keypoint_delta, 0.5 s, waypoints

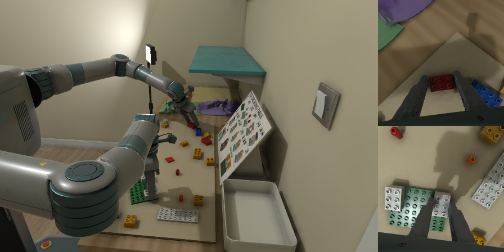R -125 569 637, 0 100 0, 30 0 -95, 30. L 30 566 1213, 36 85 38, 73 0 -69, 56. Base. Camera 1384, 1 44 90, 100 -2 0

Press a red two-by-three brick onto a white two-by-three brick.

R499500500497500511504500487 L499511499471499528529499473 B500500500
